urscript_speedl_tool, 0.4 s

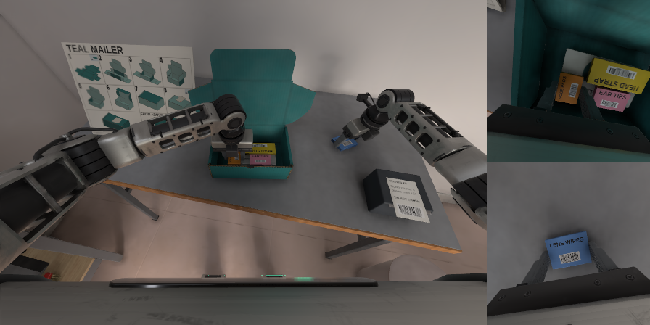R 380 503 436, -8 98 19, 93 0 36, 73. L -31 471 341, 0 99 14, 100 0 -1, 42. Base. Head 0 56. Camera 519, 0 83 56, 100 0 0

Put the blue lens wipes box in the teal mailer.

speedl(in_tool([0.000, 0.000, 0.000, 0.00, 0.00, 0.00]), a=5) # right
rq_move(97) # right
speedl(in_tool([0.001, 0.000, -0.011, 0.00, 0.00, 0.00]), a=5) # left
rq_move(138) # left
set_base([0.000, 0.000, 0.000])
set_head([0.00, 0.00])
